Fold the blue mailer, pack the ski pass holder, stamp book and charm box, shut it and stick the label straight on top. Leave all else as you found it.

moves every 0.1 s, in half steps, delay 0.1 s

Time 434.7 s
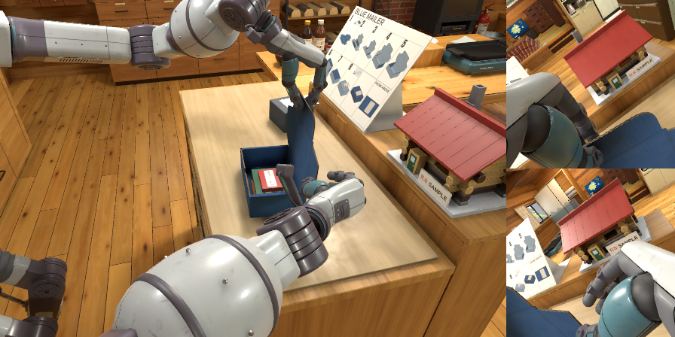C535 R534613399487537592599500514026t521535653i530581655m506581655e434581266 L529590446508600501401508486000t522454654i530433655m506433655e422581518

Lt500494498i500503498m500502499
Lt501491496i500505497m500503498
hold
Lt501491497i500506498m500504498
hold
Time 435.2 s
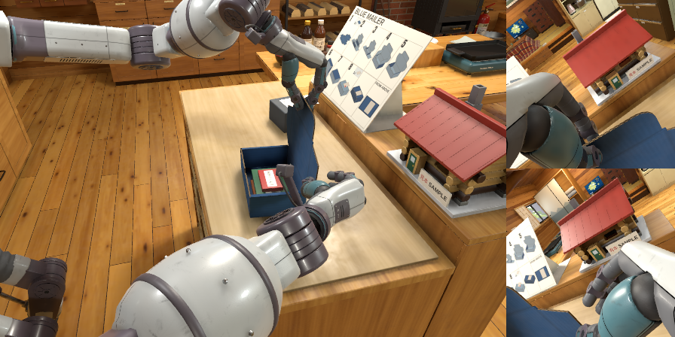C535 R534613399487537592599500514026t521535653i530581655m506581655e434581266 L529590446508600501401508486000t522453653i530434654m506434654e422581518

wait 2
L496498499500500494500
L491498498501500489500t500493498i499505498m500503499
L487498500502500485500i499504498
L485500498502500480500t500494499i499504499e478512523
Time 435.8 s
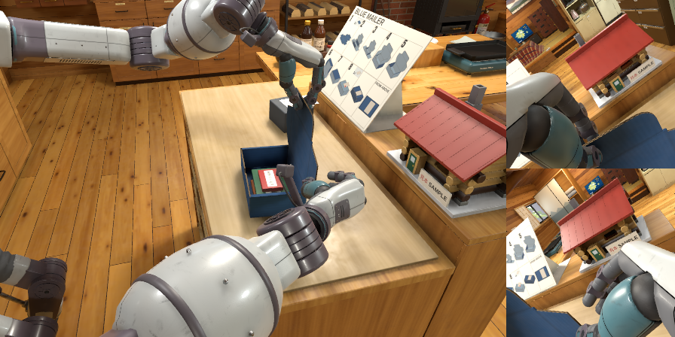C535 R534613399487537592599500514026t521535653i530581655m506581655e434581266 L528590445513599502402513487000t522453653i530434654m505434654e421582519

L481504499503500476500i500503499m501502499
L479506498504500472500
L476510497504500472500t501495499
L476512497503500470500m500503499
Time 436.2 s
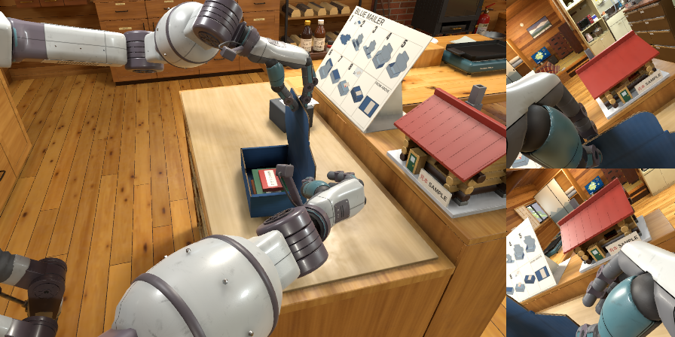C535 R534613399487537592599500514026t521535653i530581655m506581655e434581266 L524590445531595504406531487000t521453653i530433655m506433655e416586525

L478516496503500470500
L478518496505500469500e466536520
L480522498505500469500e466536519
L485526498503500470500e465542515
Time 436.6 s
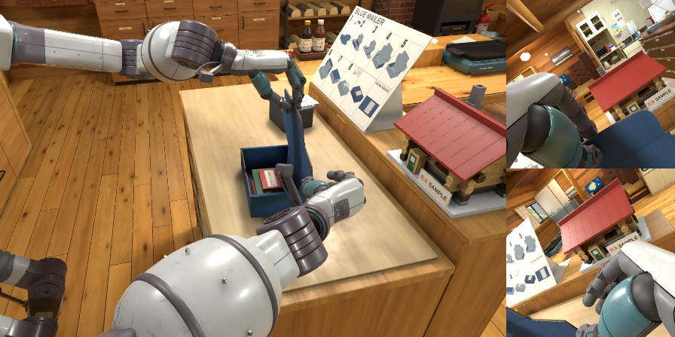C535 R534613399487537592599500514026t521535653i530581655m506581655e434581266 L520591445552585507415552488000t522452653i530432655m506432655e409593529

L487530498504500472500t500497499e465546508
L489530499504500472500e466544506
L491528498505500474500e468542503
L494530500503498476500e471542500
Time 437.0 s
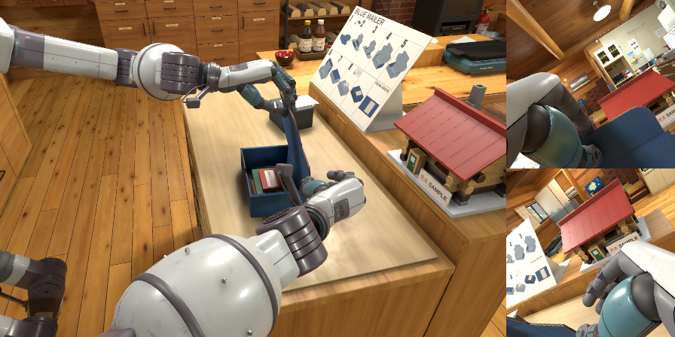C535 R534613399487537592599500514026t521535653i530581655m506581655e434581266 L517594444568572509428569490000t521452653i530432655m506432655e402601532

L496528499503498476500e473538500
L498530499504500478500
L500530500504500480500
L501528502502500480500
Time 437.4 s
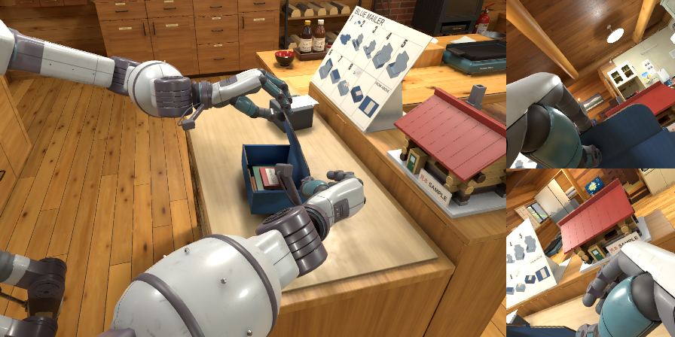C535 R534613399487537592599500514026t521535653i530581655m506581655e434581266 L516596444579560511441580492000t521452653i530431655m506432655e396608532

L502526501501500483500
L504524501502500487500
hold
hold
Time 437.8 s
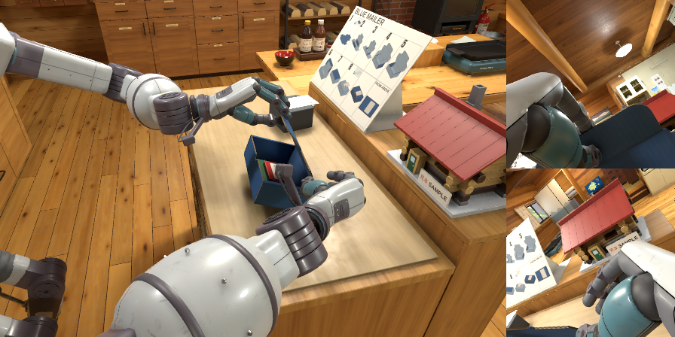C535 R534613399487537592599500514026t521535653i530581655m506581655e434581266 L515599444585551512450586493000t521452653i530431655m506432655e392614532

L505510503t502497499
hold
hold
hold
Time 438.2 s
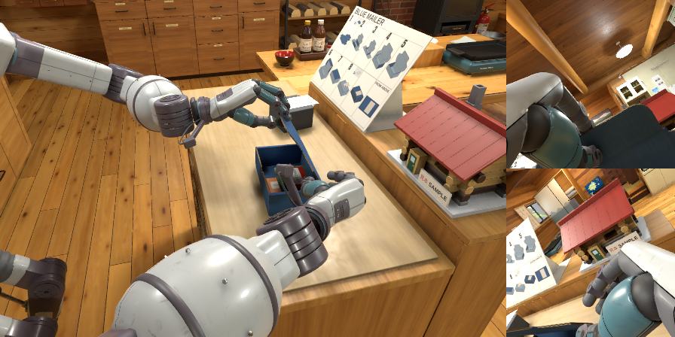C535 R534613399487537592599500514026t521535653i530581655m506581655e434581266 L516600444586550512450586493000t521453653i530432655m506433655e392614531

R487504500496500501500t500502500i500498500m500498500 Lt501497500i500504499
R470506498494500500500t500504499m500498499e495464485 Lt500499500i500501500m500501500
R454506499491500498500t501507499i500496499m500497499e491448478 Lt500501500i500499500m500499500
R448508501489500499500t500501500i500499500m500499500e491442478
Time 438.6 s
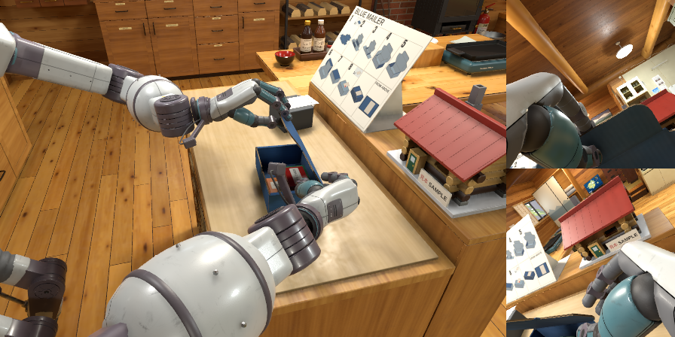C535 R530614399487540591599500514022t521537653i530580655m506579654e433578265 L516600444586550512450586493001t521453653i530432655m506432656e392614531

R450510507487498500500t500498500 L502502499t500501500i500499500m500499500
R455512511487498500500t500497501e502454491 L500500500t500501500m500499500
R460512514487498498500e501474496 L498496499t500504500i500497500m500497500
R466516520487498498500 L496494499500498500500i500497499
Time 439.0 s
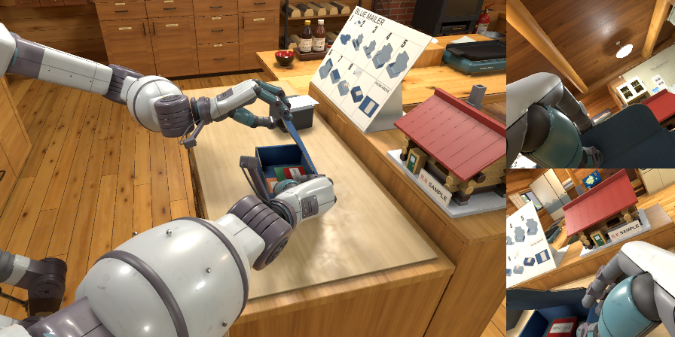C535 R520617400487547587599500515022t521537653i530579655m506579655e433566262 L516600444585551512450586493004t521455653i530430655m506430656e392614531

R475512528485498498500 L495490497t500502500
R477518534483498499500 L495494497t500499500
R479520540482500497500 L495492497m500500499e502492501
R479524548482500497500 L493490498i500501500
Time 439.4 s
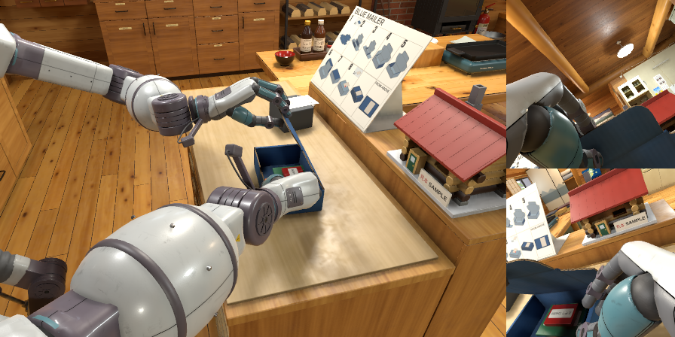C535 R515620405487557581599500516022t522537654i530579655m506579655e434568263 L515598444585551512450586493009t521457653i530427655m506428656e392615531

R479524554482500497500 L496492499
R479526556480500498500 L498496501500498500500
R481528556482500497500
R484526553484500496500
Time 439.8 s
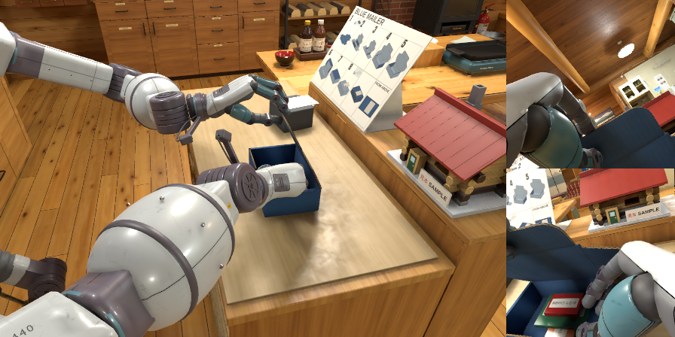C535 R510627418488568572599500516022t522537654i530579655m506579655e440575271 L514597443585550513450586492008t521456653i530427655m506428655e393614531

R487522541487500498500e527512534
R490514530491500498500e520506525
R492512523e514508519
R494518523
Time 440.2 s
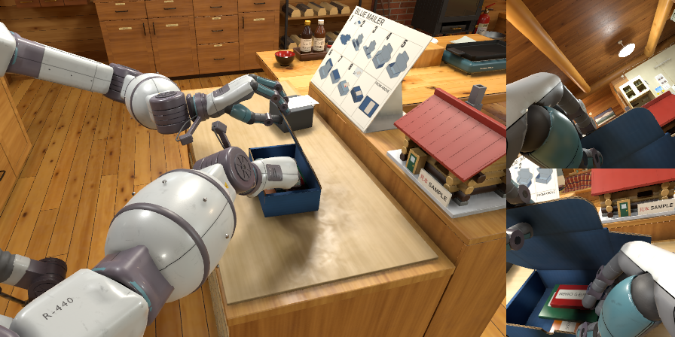C535 R508630424489573568599500515022t522537654i530579655m506579655e444577276 L514597443585550513450586492008t521456653i530427655m506428655e393614531

R495526526
R494534529
R493538527 L500500500i499501501
R498524521t498501499
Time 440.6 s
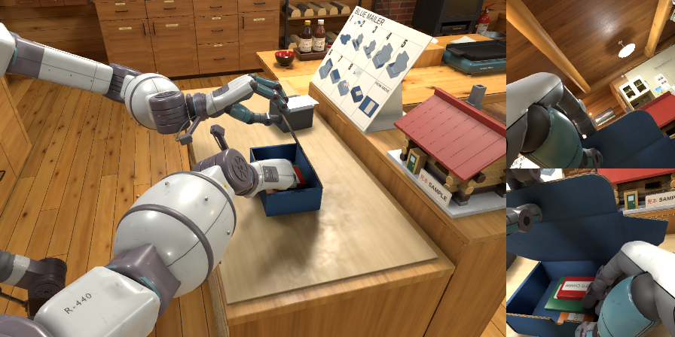C535 R506636429489573568599501516022t522536654i530579655m506579655e446582280 L514597443585550513450586492008t521456653i530427655m506428655e393614531

R499510511
Li500502499
hold
hold
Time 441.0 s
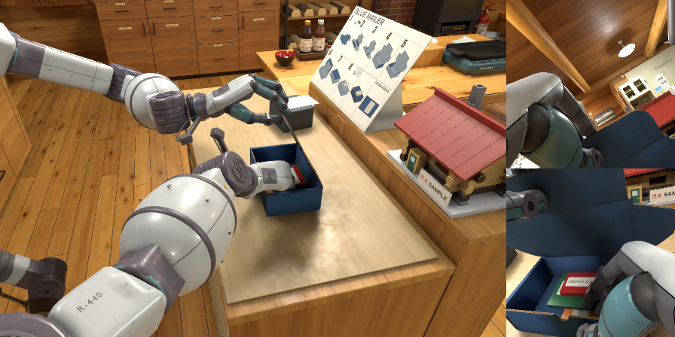C535 R506638432489573568599500516022t521536653i530579655m506579655e447585283 L514597443585550513450586492008t521456653i529428655m506428655e393614531

R500502500500498500500t501500500i500498500m500498500
R498502499i500495500m500495500 Li501500500
R495500497500496500500i500495500m500495500
R493500498500494500500i500495500m500495500
R496500499500494500500i500495500m500495500
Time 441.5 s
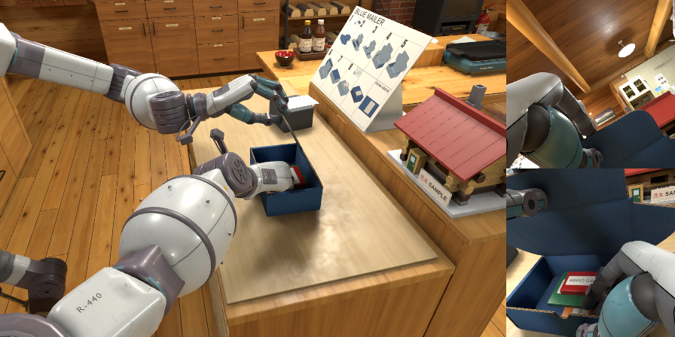C535 R506638431488573567599500517019t521536653i530575655m506575655e447584282 L514597443585550513450586492008t521456653i530428655m506428655e393614531

R496500499500496500500i500495500m500495500 Li500500499
Ri500494500m500494500
R498500499i500494500m500494500
Rt500503500i500498499m500499499
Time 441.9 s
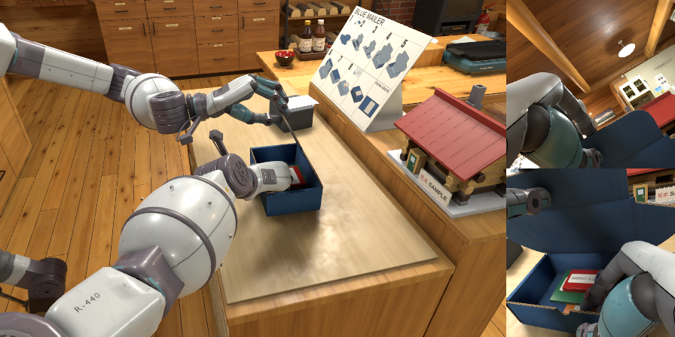C535 R505638431486573567598500520012t521536653i530569655m506569655e447583282 L514597443585550513450586492008t521456653i530428654m506428655e393614531

Rt501513497i499493497m501497498
Rt500503500i500498500m500498500
Rt500503501m500498501 Li499500501
Rt500504500i500499500m500500499
